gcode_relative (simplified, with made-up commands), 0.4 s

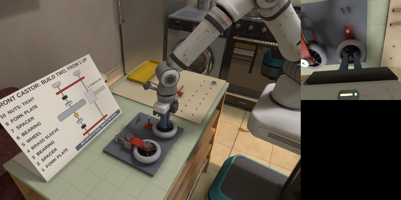R 426 424 866, 0 0 -100, 9 -100 0, 14. Camera 87 975 1453, 48 -65 -59, -81 -59 -1

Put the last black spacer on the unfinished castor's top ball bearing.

G91 G1 X-0.5 Y-0.5 Z-0.6 A0.0 B0.0 C0.0 S28.2
